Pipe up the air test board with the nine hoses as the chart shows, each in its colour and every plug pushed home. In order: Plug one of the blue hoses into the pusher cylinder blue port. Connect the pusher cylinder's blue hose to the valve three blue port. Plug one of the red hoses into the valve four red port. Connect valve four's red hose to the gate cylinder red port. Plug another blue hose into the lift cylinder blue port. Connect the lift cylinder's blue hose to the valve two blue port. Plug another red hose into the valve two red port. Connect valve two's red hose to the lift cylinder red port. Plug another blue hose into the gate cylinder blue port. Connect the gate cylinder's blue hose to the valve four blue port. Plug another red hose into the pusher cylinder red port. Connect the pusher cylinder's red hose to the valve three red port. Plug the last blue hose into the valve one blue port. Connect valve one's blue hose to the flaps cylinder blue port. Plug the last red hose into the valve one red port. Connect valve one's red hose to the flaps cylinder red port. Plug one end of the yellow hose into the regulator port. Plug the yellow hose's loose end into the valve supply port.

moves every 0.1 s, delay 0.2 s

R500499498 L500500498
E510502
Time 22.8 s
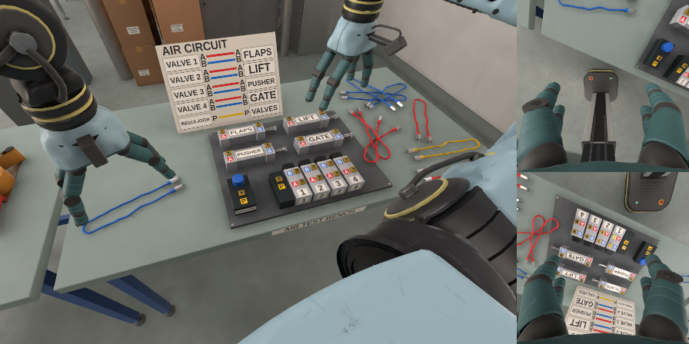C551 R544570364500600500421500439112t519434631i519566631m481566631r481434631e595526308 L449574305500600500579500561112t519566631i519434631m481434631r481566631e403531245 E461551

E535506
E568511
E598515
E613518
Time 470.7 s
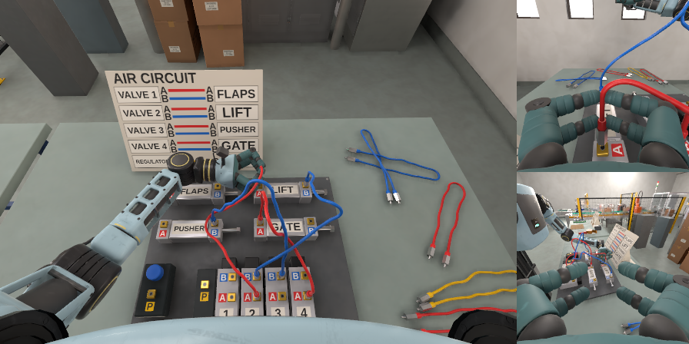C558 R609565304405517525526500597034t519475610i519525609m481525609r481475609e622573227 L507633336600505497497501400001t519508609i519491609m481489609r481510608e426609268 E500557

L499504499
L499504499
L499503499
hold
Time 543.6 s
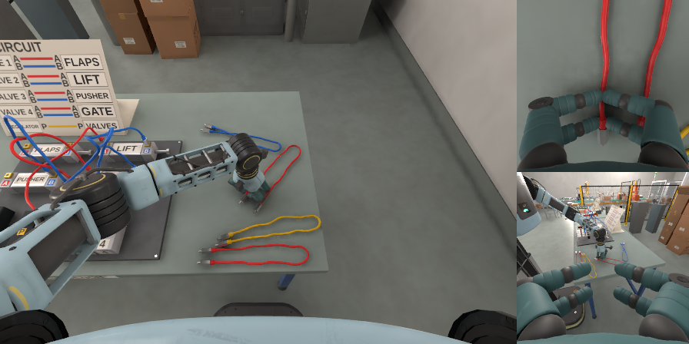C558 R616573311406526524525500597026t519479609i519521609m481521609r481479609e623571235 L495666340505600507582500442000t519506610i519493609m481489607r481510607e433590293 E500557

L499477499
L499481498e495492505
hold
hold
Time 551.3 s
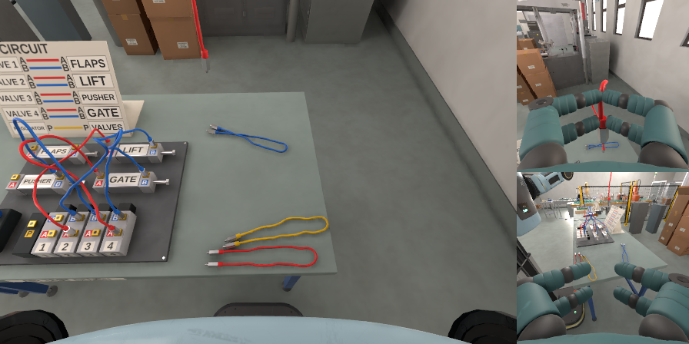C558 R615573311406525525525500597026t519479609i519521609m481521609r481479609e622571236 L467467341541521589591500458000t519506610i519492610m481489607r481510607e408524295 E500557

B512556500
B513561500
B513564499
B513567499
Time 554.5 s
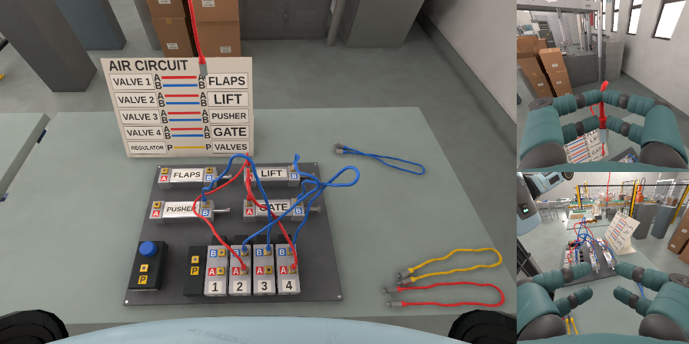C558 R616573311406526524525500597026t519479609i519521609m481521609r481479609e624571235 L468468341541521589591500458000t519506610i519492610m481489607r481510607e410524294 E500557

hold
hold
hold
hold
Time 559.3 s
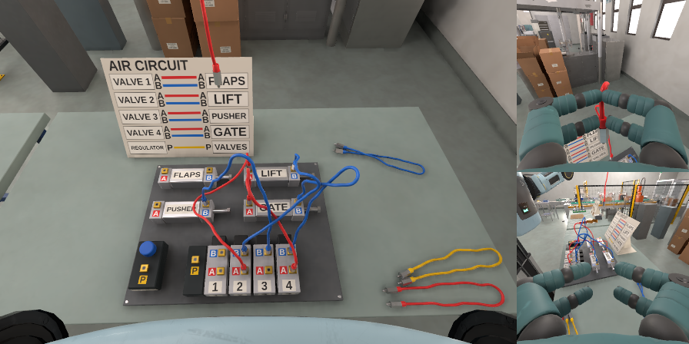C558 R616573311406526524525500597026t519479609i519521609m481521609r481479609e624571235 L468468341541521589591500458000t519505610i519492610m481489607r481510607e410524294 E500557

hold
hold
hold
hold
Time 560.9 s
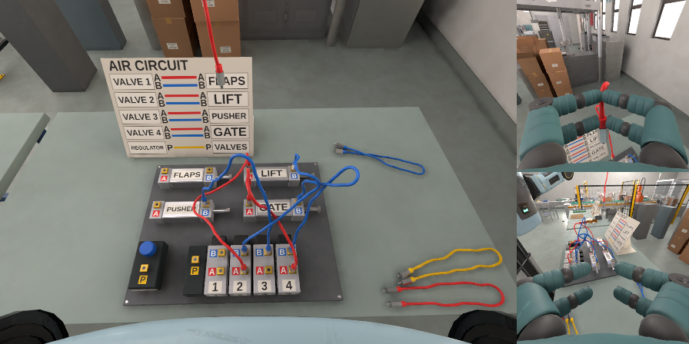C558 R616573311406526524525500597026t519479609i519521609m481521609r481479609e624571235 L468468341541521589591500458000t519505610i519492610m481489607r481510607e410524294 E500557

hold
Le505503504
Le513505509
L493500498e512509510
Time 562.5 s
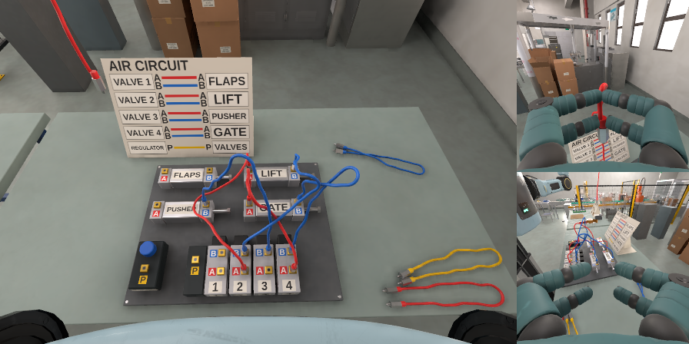C558 R616573311406526524525500597026t519479609i519521609m481521609r481479609e624571235 L417470338541507591591500459000t519505610i519492610m481489607r481510607e392542286 E500557

L430521487506495498500
L432526487505495498500
L435532487504495498500
L439538488503496499500
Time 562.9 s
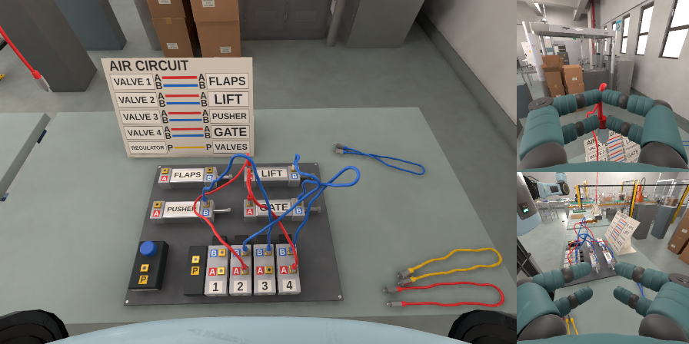C558 R616573311406526524525500597026t519479609i519521609m481521609r481479609e624571235 L392476335537499593593500463000t519505610i519492610m481489607r481510607e386551279 E500557

L445546490
L451553492499498500500
L459560495497500500500
L467565496496501501500
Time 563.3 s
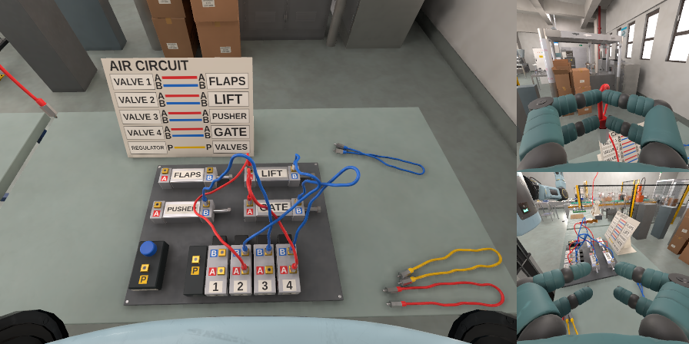C558 R616573311406526524525500597026t519479609i519521609m481521609r481479609e624571236 L370488331533493594594500467000t519505610i519492610m481489607r481510607e384561275 E500557

L475569498496502501500
L482572499496503502500
L489573499495504502500e511536489
L494574499495505501500e512537485
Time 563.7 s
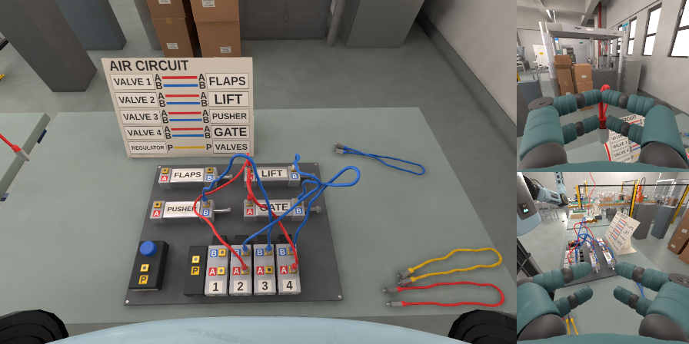C558 R616573311406526524525500597026t519479609i519521609m481521609r481479609e624571236 L358509330533496594594500467000t519505610i519493610m481489607r481510607e386572273 E500557

L498574498495505501500r500488492e512538477
L501574496496504501500e515537478
L506573495496504501500e517537475
L511572495496504501500e519536474
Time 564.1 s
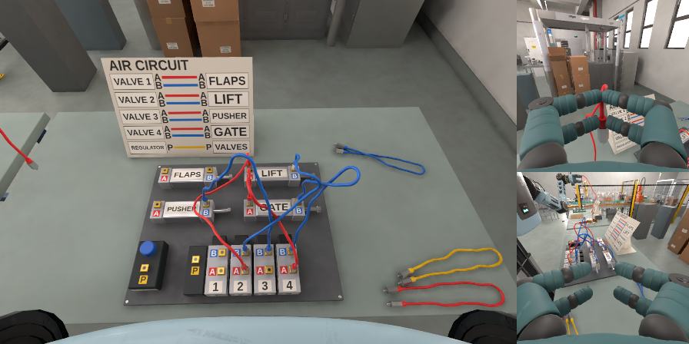C558 R616573311406526524525500597026t519479609i519521609m481521609r481479609e624571235 L355535330538500592592500462000t519505610i519493610m481489607r481510607e391585269 E500557

L517571496496504501500
L522569495497505501500
L528567496497505501500
L534564497497506502500e530528476
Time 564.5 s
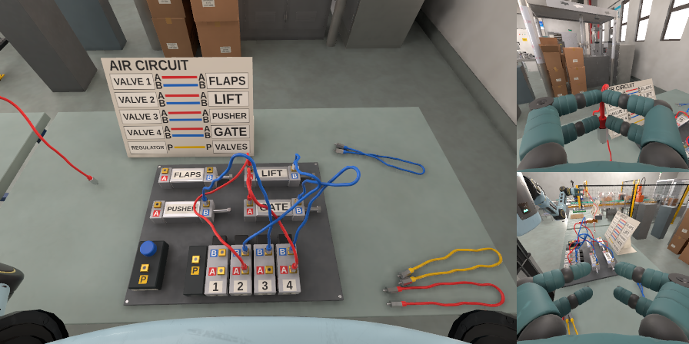C558 R616573311406526524525500597026t519479609i519521609m481521609r481479609e624571236 L358560329542504591591500458000t519505610i519493610m481489607r481510608e397598260 E500557

L540561498498507502500e532526475
L545557498499507501500
L549554500500507500500
L553550502500507500500
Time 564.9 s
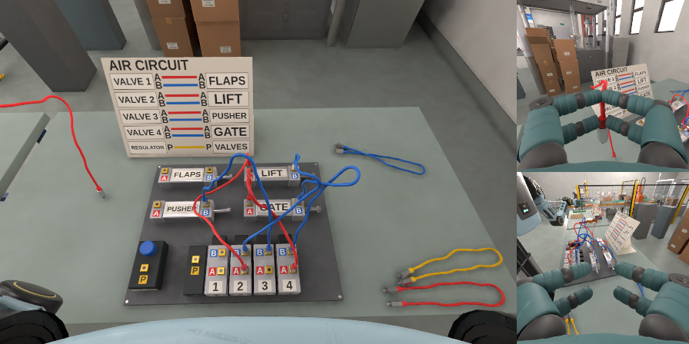C558 R616573311406526524525500597026t519479609i519521609m481521609r481479609e624570236 L369583328547507588588500453000t519505610i519493610m481489607r481510608e408608253 E500557

L556547504501506499500
L558544505501505499500
L560542505502504499500
L560541505501504499500
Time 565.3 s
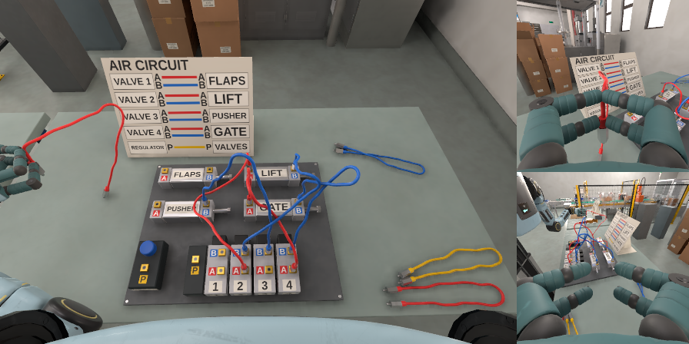C558 R616573311407526524525500597026t519479609i519521609m481521609r481479609e624570236 L387601328553507584584500446000t519505610i519493610m481489607r481510608e423615247 E500557

L561540504501503499500
L561540501
L561538497e539497469
L558535493e526495458
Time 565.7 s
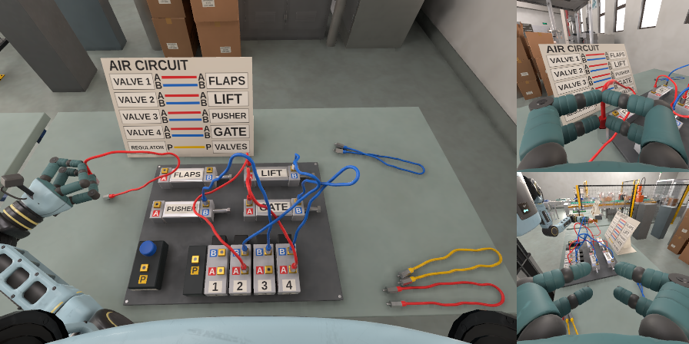C558 R616573311406526524525500597026t519479609i519521609m481521609r481479609e624570236 L408616330557505582582500443000t519505610i519493610m481489607r481510608e440618243 E500557

L543525492e513495461
L523514494e505497477
hold
L501501499
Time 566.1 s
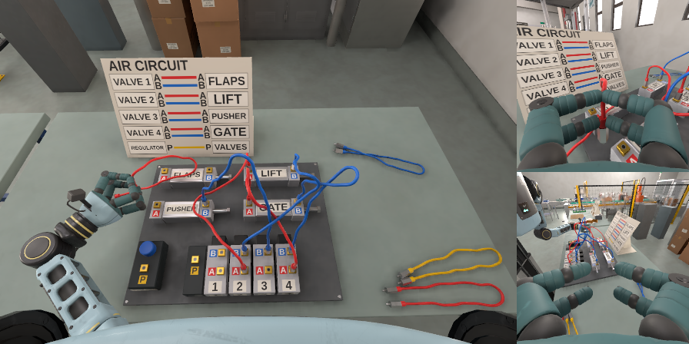C558 R616573311406526524525500597026t519479609i519521609m481521609r481479609e623571236 L428628329557505582582500443000t519505610i519493610m481489607r481510608e451617231 E500557

hold
hold
hold
hold
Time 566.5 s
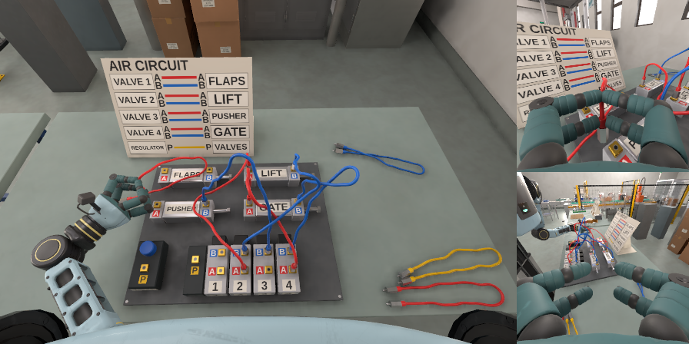C558 R616573311406526524525500597026t519479609i519521609m481521609r481479609e624571236 L430629328557505582582500443000t519505610i519493610m481489607r481510608e451616229 E500557

hold
L499500500
L499500501
hold
hold
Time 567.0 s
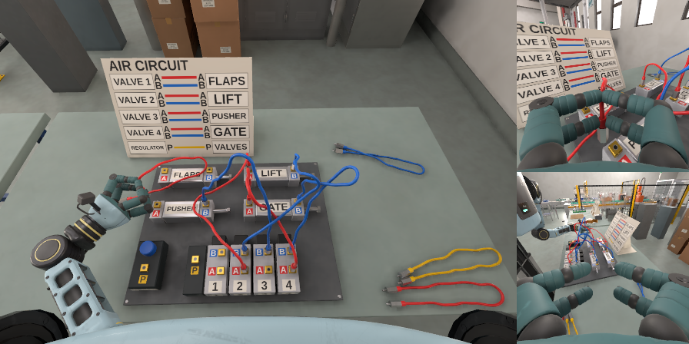C558 R616573311406526524525500597026t519479609i519521609m481521609r481479609e624571236 L430629328557505582582500443000t519505610i519493610m481489607r481510608e451616229 E500557

hold
L504501497500504500500e490501495
L508502496500509500500e481501493
L511504494500513500500e477502495
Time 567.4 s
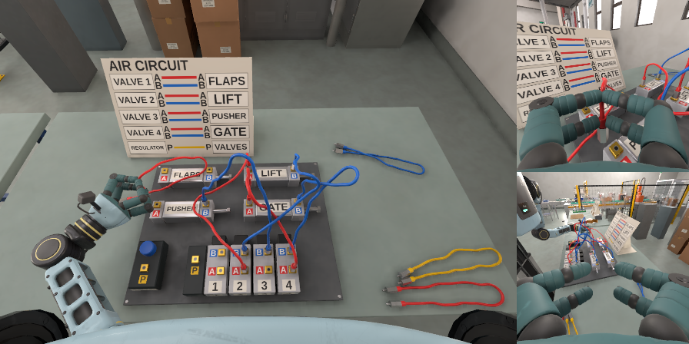C558 R616573311406526524525500597026t519479609i519521609m481521609r481479609e624571236 L430629329558505582582500442000t519505610i519493610m481489607r481510608e451616229 E500557

L511504494500513500500
L507503496500510500500
hold
Lr500488491
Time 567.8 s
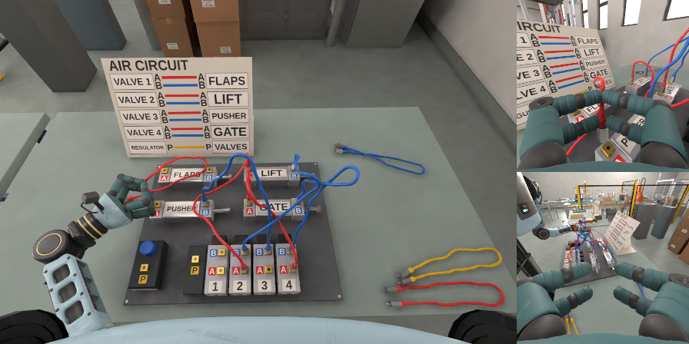C558 R616573311406526524525500597026t519479609i519521609m481521609r481479609e624571236 L434631327568505573573500432000t519505610i519493609m481489607r481510608e445617228 E500557

hold
hold
L499502496503500498500
L500505494507500496500
L500507493509500494500
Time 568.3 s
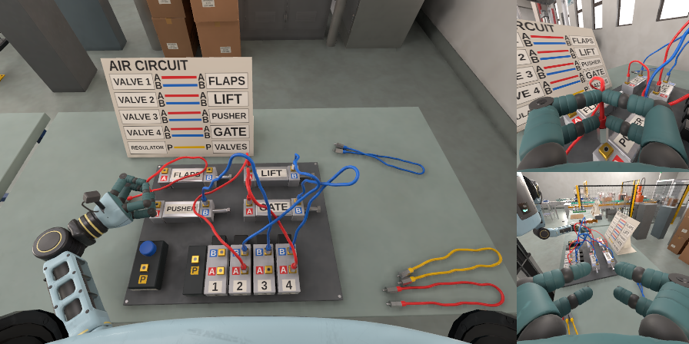C558 R616573311406526524525500597026t519479609i519521609m481521609r481479609e624570236 L435631327570505571571500430000t519505610i519493609m481489607r481510608e443617228 E500557

L500507493509500494500
L500506495507500495500
L499506496
L499505498501500499500
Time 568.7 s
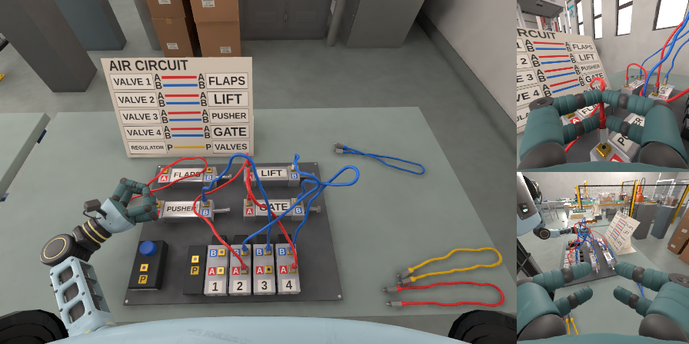C558 R616573311406526524525500597026t519479609i519521609m481521609r481479609e624570236 L435632325570495571571502430000t519505610i519493609m481489607r481510608e444617229 E500557

L499505499
hold
hold
L499502499
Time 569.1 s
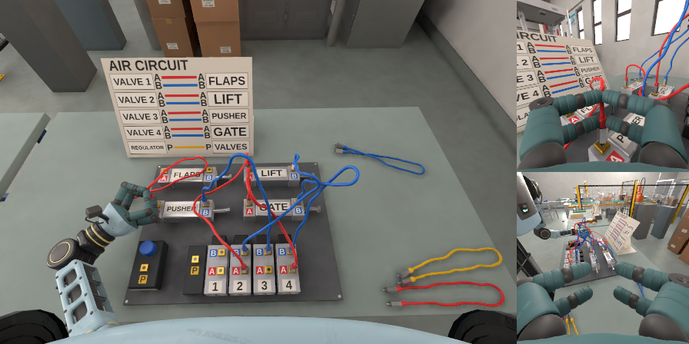C558 R616573311406526524525500597026t519479609i519521609m481521609r481479609e624571236 L435634324570491571571503430000t519505610i519493609m481489607r481510608e444617230 E500557

hold
hold
L499502499
L499504499
